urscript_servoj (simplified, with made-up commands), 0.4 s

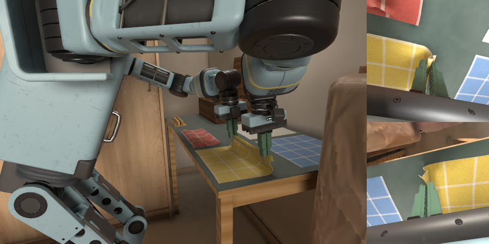R joints 112 43 -106 107 -103 71 -24, 492 -206 838, 10 0 -100, -100 0 -10, 2. L joints 88 8 -76 88 58 -96 -17, 490 -15 835, 10 0 -100, 100 0 10, 8. Torso joints 425. Base. Camera 151 -660 1073, 22 95 -24, 97 -24 -6
right: servoj([1.9528, 0.7521, -1.8548, 1.8593, -1.7933, 1.2392, -0.4116])
right: rq_move(251)
left: servoj([1.5364, 0.1481, -1.3279, 1.5274, 1.0082, -1.6747, -0.2929])
left: rq_move(238)
set_torso([0.425])
set_base([0.000, 0.000, 0.0000])

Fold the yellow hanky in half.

right: servoj([1.9820, 0.8189, -1.8541, 2.0300, -1.8794, 1.2620, -0.2941])
right: rq_move(255)
left: servoj([1.5403, 0.1749, -1.3361, 1.6948, 0.9684, -1.7349, -0.1775])
left: rq_move(240)
